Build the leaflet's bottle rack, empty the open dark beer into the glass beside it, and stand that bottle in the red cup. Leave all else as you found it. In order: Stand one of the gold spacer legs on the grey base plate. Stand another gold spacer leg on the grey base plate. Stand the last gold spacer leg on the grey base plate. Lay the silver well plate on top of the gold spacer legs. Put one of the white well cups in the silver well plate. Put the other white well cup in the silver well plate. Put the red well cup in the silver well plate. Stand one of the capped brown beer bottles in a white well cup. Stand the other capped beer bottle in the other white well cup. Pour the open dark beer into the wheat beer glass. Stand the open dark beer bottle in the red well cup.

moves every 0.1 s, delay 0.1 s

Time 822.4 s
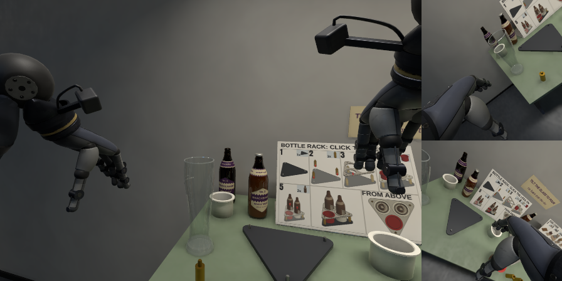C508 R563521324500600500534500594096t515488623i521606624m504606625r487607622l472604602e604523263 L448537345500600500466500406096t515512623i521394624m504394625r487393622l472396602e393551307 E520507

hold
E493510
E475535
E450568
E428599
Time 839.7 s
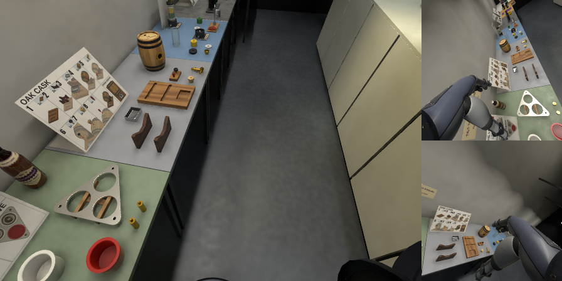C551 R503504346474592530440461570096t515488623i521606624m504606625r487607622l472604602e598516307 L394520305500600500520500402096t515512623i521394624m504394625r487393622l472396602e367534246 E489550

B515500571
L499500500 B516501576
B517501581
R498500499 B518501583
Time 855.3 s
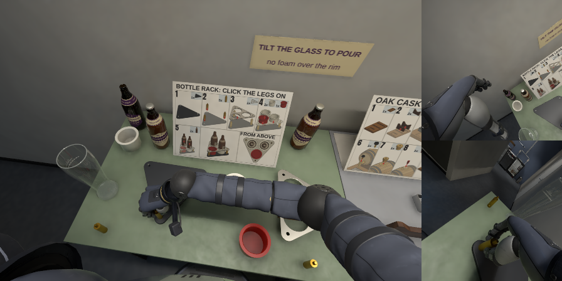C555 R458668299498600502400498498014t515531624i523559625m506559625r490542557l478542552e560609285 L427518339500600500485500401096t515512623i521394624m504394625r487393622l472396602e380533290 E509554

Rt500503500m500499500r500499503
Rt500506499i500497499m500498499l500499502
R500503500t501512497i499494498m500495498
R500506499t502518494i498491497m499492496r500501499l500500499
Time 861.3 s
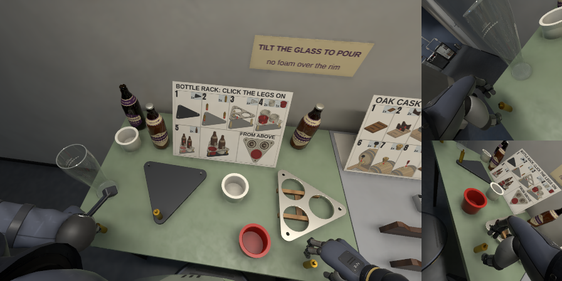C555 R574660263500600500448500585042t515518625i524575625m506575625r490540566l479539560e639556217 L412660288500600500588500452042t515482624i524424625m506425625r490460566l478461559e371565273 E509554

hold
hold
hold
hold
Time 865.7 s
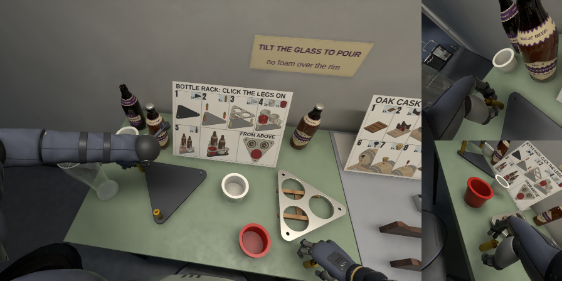C555 R574673264500600500448500585042t515518625i524575625m506575625r490540566l479539560e638568217 L439659342501600500588499452012t516466624i523439625m506438625r490457556l478458551e393578301 E509554

L504513518
L501515504
Lt499491497i500503499
hold
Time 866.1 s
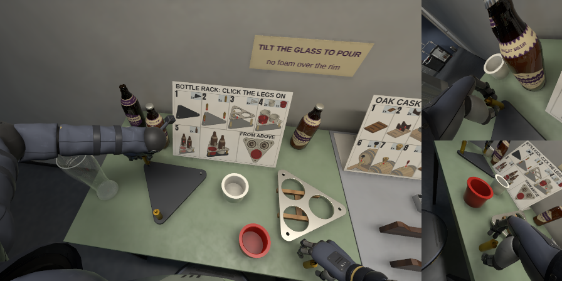C555 R574673264500600500448500585042t515518625i524575625m506575625r490540566l479539560e638568217 L441664349500600500588500452012t516466624i523439625m506438625r490457556l478458551e398580305 E509554

Li500502499
L500500500
Rt500509500i500491500m500492500 L501501500499500501500
Rt500513500i500488500m500488500 L502503501499500503500
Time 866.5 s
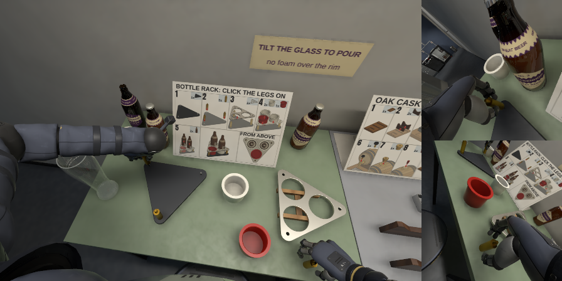C555 R574673264500600500448500585042t515518625i524575625m506575625r490540566l479539560e638568217 L441664349500600500588500452012t516466624i524439625m506438625r490457556l478458551e398580305 E509554

Rt500513500i500488500m500488500 L503505500499500505500t500489497i499503500
Rt500505499i499497499m500498499 L502508500498500505500m500508497
Rt501514496i499493498m500494498r500500498l500501498 L502508500498500504500
Rt502523491i498488496m500489495r500500497l501500497 L500507500t500490497m500507497
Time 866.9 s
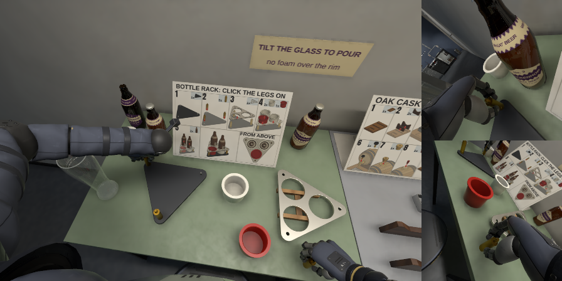C555 R574673264500600500448500585017t515532624i524563625m506564625r490540566l479539560e638568217 L441667349494600498588504452012t516466624i523439625m506438625r490457556l478458551e402582307 E509554

Rt502523491i498487496m500488495l501500497 L500505500t500492497i500502499
Rt502520492m500490496r500500497l501501497 Lt500493498i500501500m499506498
Rt502518494i498490497r500500497l501500497 Lt500494499
Rt502516494m499492497r500500497l500500498 Lt500494498
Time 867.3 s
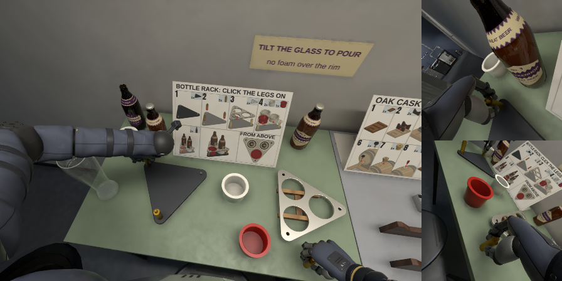C555 R575673264500600500448500585011t515535623i523561625m506562624r490540562l479540556e638568217 L441668349493600497587505452013t516466624i524439625m506438625r490457556l478458551e404583307 E509554

Rt501514495i499492497m499493497r500500497l500500498 Lr499500500
Rt501511496i499494498m500495498l500500498 L500501500t500490497i499503499m500507497r499501501
Rt501509497r499501497l500501498 L499505500t500485495i499505498m500510496
Rm500496499 L500508500t501483494i499506498m500511495
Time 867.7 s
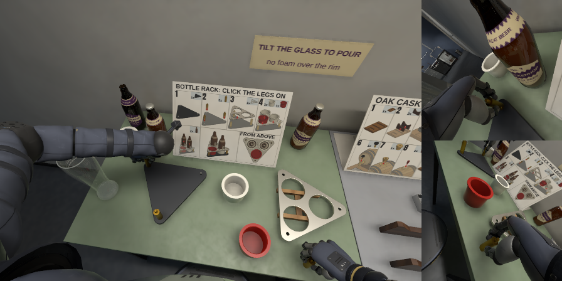C555 R574673264500600500448500585012t515534623i523561625m506562624r491540559l479540553e638568217 L441669349493600497588505452012t516466624i523439625m506438625r490457556l478458551e404584307 E509554

Ri499495499l500501499 L501508500t501483494i499506498r500499500
Rt501510497r500501499l500501499 L501507499t501482494i499507498m500512495r500499499
Ri499494498 L501507500t501482493m500513494
Lt501481493i499508497m500514494
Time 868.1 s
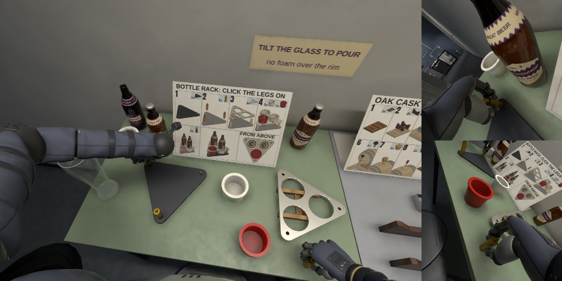C555 R574673265500600500448500585012t515534623i523561625m506562625r490541557l478541552e638568218 L441670350493600498588506452011t516465623i524440625m506438625r490457556l478458551e404585308 E509554

Rt501509497r500502499
hold
L501504500
L501499500
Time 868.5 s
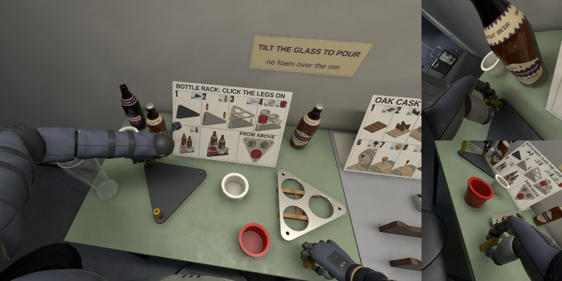C555 R574673265500600500448500585012t515534623i523561625m506562625r490543556l478541551e638568218 L441670350492600498588506452010t516465623i524440625m506438625r490457556l478458551e404585308 E509554

L501497500
hold
Lt501482493i498506498
hold
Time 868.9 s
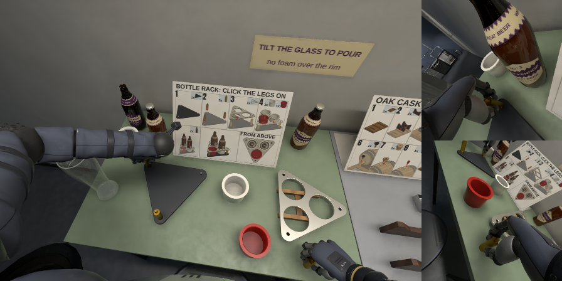C555 R575673264500600500448500585012t515534623i523561625m506562625r490543556l478541551e638568217 L441670349493600497588505452011t516465623i524440625m506438625r490457556l478458551e404584306 E509554

Lt501483494m500513494
R500494500 Lt500492497i500503499m500507497
R500485500 Lt499500500i501500500m500501500
R494476504 L501494500t500501500i500499500m500499500
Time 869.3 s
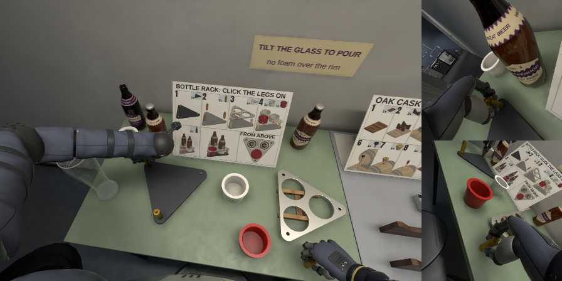C555 R574671264500600500448500585012t515534623i523561625m506562625r490543556l478541551e638567217 L441670349493600497588505452012t516465623i524440625m506437626r490457556l478458551e404584307 E509554

R482468512 L500485500t500502500i500497500m500498500e496491502
R471466520500498500500 L496475501500501500500t500504500i500496500m500497499e490484501
R466469526500497500500 L490465503500502500500t500509500i500492500m500493499r500501502l500501501e483479498
R463474528500497500500 L483459506500504500500t500513500i500489500m500490499r500500504l500501504e477475494
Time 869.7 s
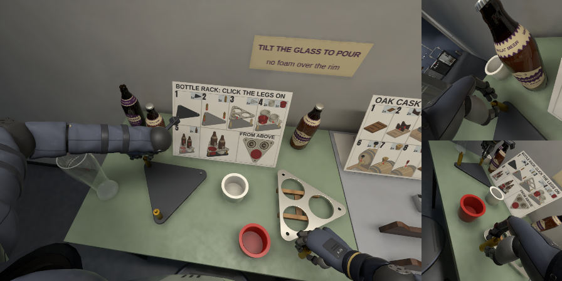C555 R565658271500600500446500584012t515534623i523561625m506561625r490543556l478541551e638564219 L440662350493600498587505451019t516469624i524436625m506434625r490457556l478459551e402581307 E509554

R462479529500496500500e492534526 L475460510500507500500t500511501m500492500r500501505l500501503
R462484531500495500500e488537534 L469461513500508500500i500495500m500496500r500501503l501501505
R462488533500495500500e484539538 L467461514500508500500r500503504l501501504
R462493534500496500500e479539541 L466461513500508500500l501501504
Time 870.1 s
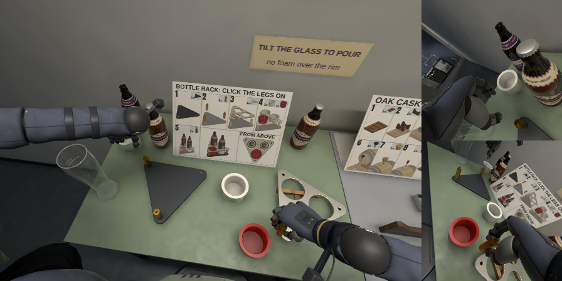C555 R549649284500600500441500581012t515534623i523561625m506562625r490543556l478541551e635579229 L429644354493600499582505442041t515481624i524426625m506425625r490459561l478460556e390569302 E509554

R461497535501496500500 L465461512500508500500r500501503l500500502
R458500535501495500500 L467460513500509500500r500500502
R457500533500495500500 L469459515500509500500l500500501
R458500533500495501500 L469459515500508500500r500500502
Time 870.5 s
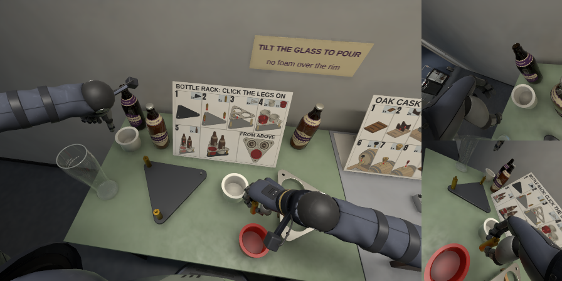C555 R531648300500600500436500576012t515534623i523561625m506562625r490543556l478541551e624595248 L414626360493600500573505432041t515481625i524425625m506425625r490460565l478461559e379559292 E509554

R460501536501495501500 L466459513500508501500
R462501537501495500500e465509541 L465458512500508500500
R462500537501495500500 L464458511500508500500
R462500537501495500500 L465461511500509500500
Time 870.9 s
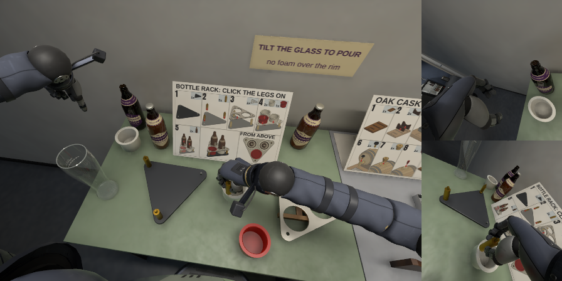C555 R513649315500600500430500571012t515534623i523561625m506562625r490543556l478541551e608602267 L399607366493600500564505424041t515481625i524425625m506425625r490460566l478461560e373553282 E509554

R462501537500495500500m500495498 L468464512500508500500
R462501536500495501500 L474470510500507500500
R462501535501495501500 L481478507500505500500
R472512528501496501500 L489486504501503500500
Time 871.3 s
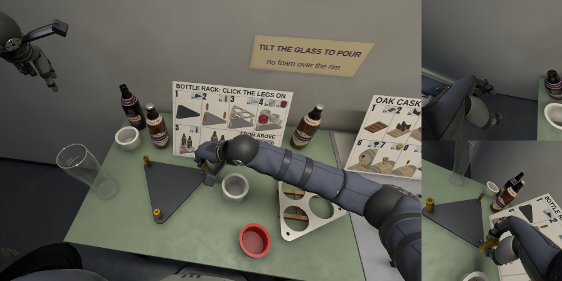C555 R497649332500600500424500565012t515534623i523561625m506561625r490543556l478541551e591603282 L387593371493600501555504417041t515481625i524425625m506425625r490460566l478461560e370550276 E509554

R488530516
R500538506501499500500 L500499500500500501500
R504531502e496507495
R503519500
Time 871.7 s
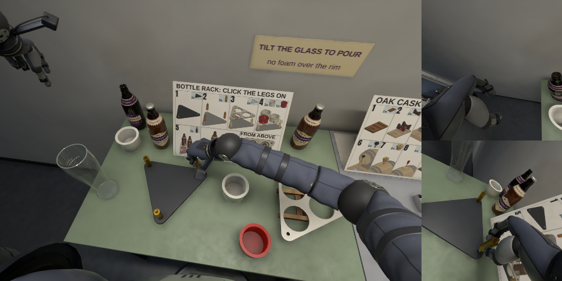C555 R491661338500600500422500562012t515534623i523561625m506561625r490543556l478541551e581604285 L384591371492600501554505416041t515481625i524425625m506425625r490460566l478461560e370549275 E509554

R501508500
hold
L500500499
R501500499
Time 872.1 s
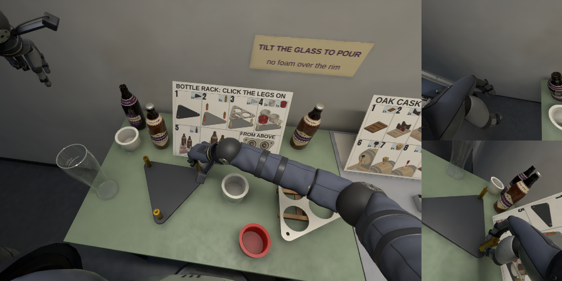C555 R491664338500600501422500562012t515534623i523561625m506561625r490543556l478541551e580605284 L384591371492600501554505416041t515481625i524425625m506425625r490460566l478461560e370549275 E509554

hold
hold
R501500500 L501499500
R501500499
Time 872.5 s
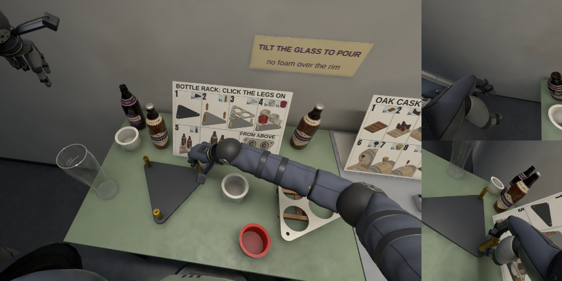C555 R492665338500600501422499563012t515534623i523561625m506561625r490543556l478541551e580605284 L384591371492600501554505416041t515481625i524425625m506425625r490460566l478461560e369549275 E509554

hold
Rt500510497
hold
hold
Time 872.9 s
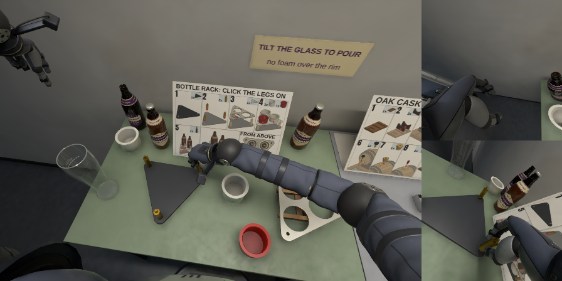C555 R492665338500600501422499563012t515534623i523561625m506561625r490543556l478541551e580606284 L385591371492600501554505416041t515481625i524425625m506425625r490460566l478461560e370549275 E509554

R501500500502500501500
R501501499504500503500
R502503498507500505500
R503504498510500505500
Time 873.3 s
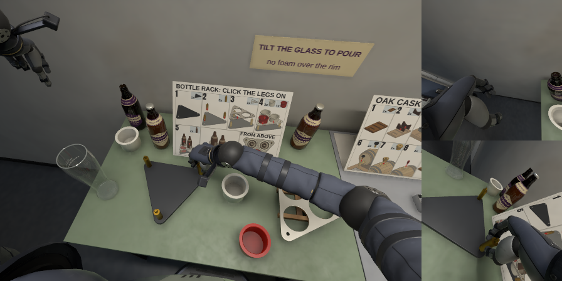C555 R492665338497600505422494562012t515534623i523561625m506561625r490543556l478541551e582606283 L385591371492600501554505416041t515481625i524425625m506425625r490460566l478461560e370549275 E509554

R502504498508500504500
R501505499505500503500
R500505500503500502500
R500505501
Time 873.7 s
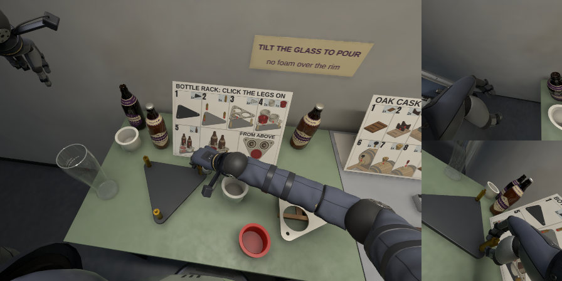C555 R492667338491598516423483561012t515534623i523561625m506561625r490543556l478541551e584610277 L385590371492600501554505416041t515481625i524425625m506425625r490460566l478461560e370549275 E509554

hold
hold
hold
hold
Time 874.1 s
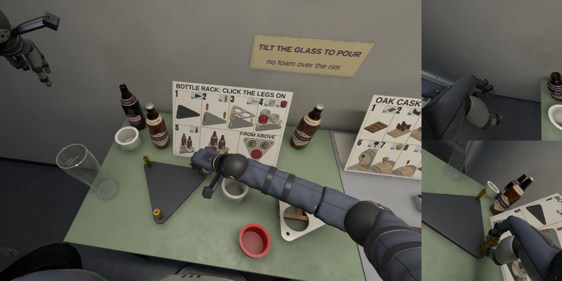C555 R492668338491598516423483561012t515534623i523561625m506561625r490543556l478541551e584611276 L385590371492600501554505416041t515481625i524425625m506425625r490460566l478461560e370549275 E509554

hold
R499499501
R498499501
hold
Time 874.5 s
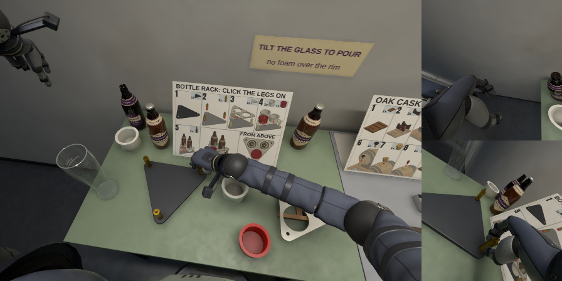C555 R492668338491598516423483561012t515534623i523561625m506561625r490543556l478541551e584611276 L385590371492600501554505416041t515481625i524425625m506425625r490460566l478461560e370549275 E509554

Rt500509497m500494497
hold
R500500500t501512497i499493498m500493497
R500503500t502521493i499489496m500490495
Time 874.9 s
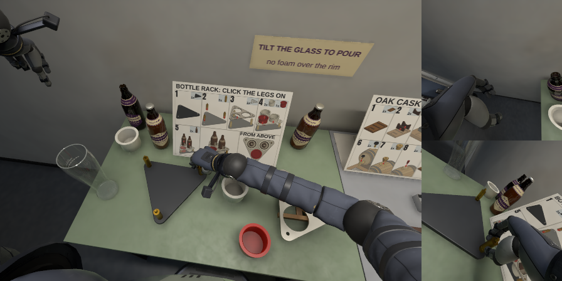C555 R492668338491598516423483561012t515533623i523560625m506561624r490543556l478541551e584611277 L385590371492600501554505416041t515481625i524425625m506425625r490460566l478461560e370549275 E509554

R500506500t502524491i498488496m500488494
R500508500
R500508501t502521492i498489496
Rt502520493m500489495
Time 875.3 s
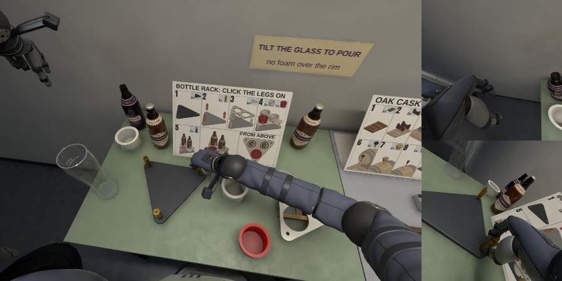C555 R492670339491598516423483561011t515534624i523559625m506561624r490543556l478541551e583612276 L385590371492600501554505416041t515481625i524425625m506425625r490460566l478461560e370549275 E509554

R500505500i499490496
Rt502519493m500489495
Rt502518494i498492497m500490495
R499504499t502517494
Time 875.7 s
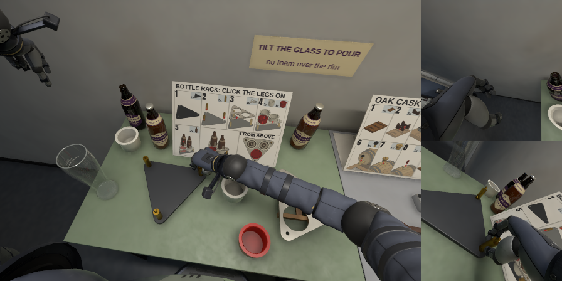C555 R492670339491598516423483561011t515534624i524558624m506561624r490543556l478541551e583612276 L385590371492600501554505416041t515481625i524425625m506425625r490460566l478461560e369549275 E509554

R499500499m499490496
R499496499
hold
R499497500
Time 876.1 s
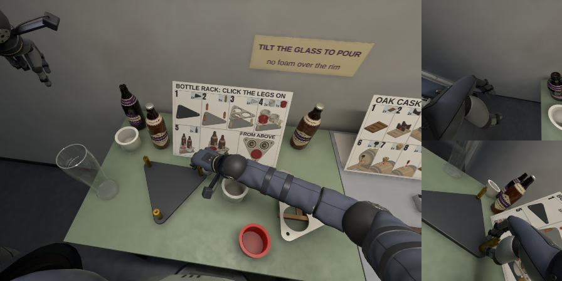C555 R492670338491598516423484561011t515534624i524559624m505561625r490543556l478541551e583611276 L385591371492600501554505416041t515481625i524425625m506425625r490460566l478461560e370549275 E509554

hold
hold
Rt501512496i499494498m500493496
Rt500504499i500498499m500497499
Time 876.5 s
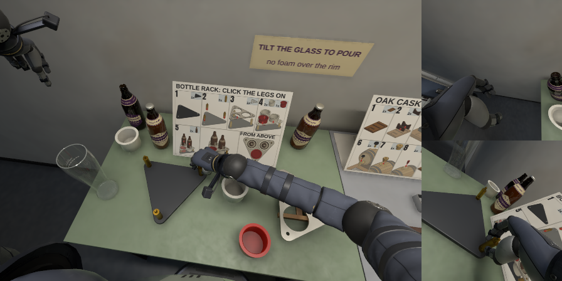C555 R492669339491598516423483561011t515534624i524559624m505561625r490543556l478541551e583611276 L385590371492600501554505416041t515481625i524425625m506425625r490460566l478461560e370549275 E509554

Rt500499500i500501500m500501500
Rt500498500i500502500m500502500
Rt500498500i500504500m500504500
Rt500498500i500505500m500504500
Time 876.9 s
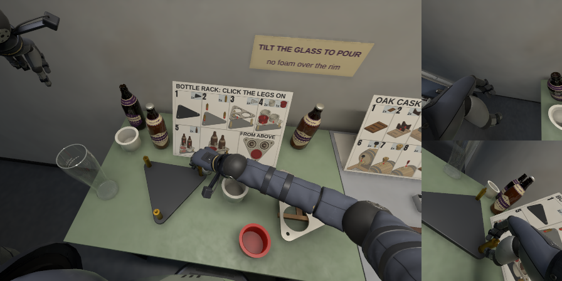C555 R492669339491598516423483561016t515531624i524561624m505563625r490543556l478541551e583611276 L385590371492600501554505416041t515481625i524425625m506425625r490460566l478461560e370549275 E509554

Rt501488500i500513501m500512500r500498504l500499502
Rm501510500r500499504l500498505
Rt500491500r500498507l500499504
Ri500503500r500500504
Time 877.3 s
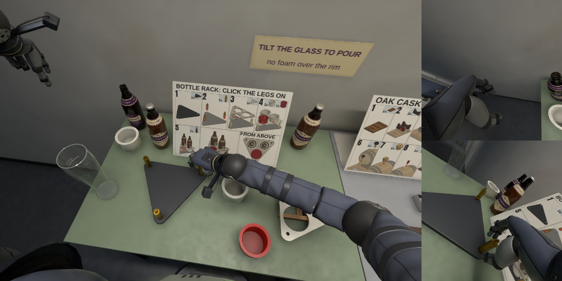C555 R492669339491598516423483561038t515520624i524573625m506574625r490542560l478540555e583611276 L385591371492600501554505416041t515481625i524425625m506425625r490460566l478461560e370549275 E509554

Rr500500503l501500502
Ri500501500r500500502
R500498500r500500502l500500502
R500490499l500500502
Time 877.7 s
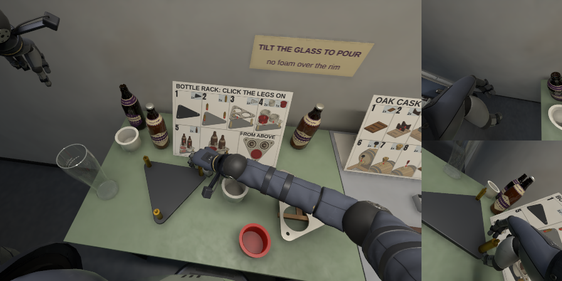C555 R492669339491598516423483561042t515518624i524575625m506575625r490541564l479540557e583611276 L385590371492600501554505416041t515481625i524425625m506425625r490460566l478461560e370549275 E509554

R501479499500499500500r500499501
R509468497500493499500r500499501
R518463495500487499500l500500501
R524468494500481498500r500500501e535457520
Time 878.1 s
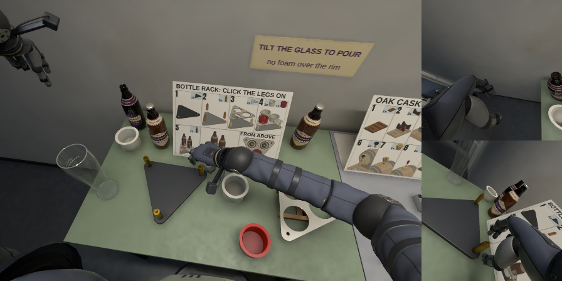C555 R495658338491598516419483556042t515518624i524575625m506575625r490540565l478540559e588608279 L385591371492600501554505416041t515481625i524425625m506425625r490460566l478461560e370549275 E509554

R527476493500476498500e533452519
R530482493500475498500
R531487492500475498500
R533491490500475497500
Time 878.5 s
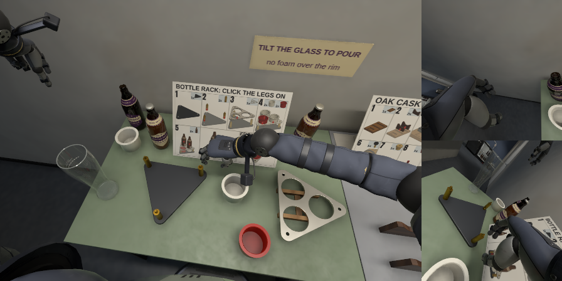C555 R506649334489599513404486525042t515518624i524575625m506575625r490540566l478540559e601590285 L385591371492600501554505416041t515481625i524425625m506425625r490460566l478461560e370549275 E509554

R535496488500475498500
R537502487500475498500
R539508488500475498500
R539511489500475498500
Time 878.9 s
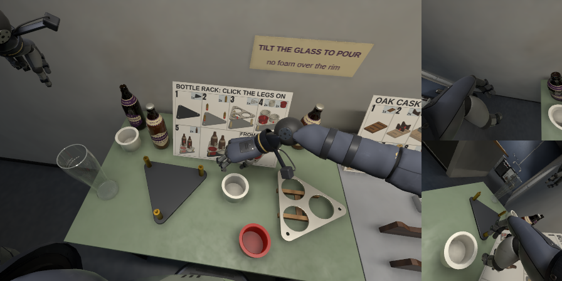C555 R522648329489599510401490488042t515518624i524575625m506575625r490540566l478540560e610583283 L385591371492600501554505416041t515481625i524425625m506425625r490460566l478461560e370549275 E509554

R539512489499475497500
R540510488500475497500
R541509487500475497500
R541509486500475497500e506494498
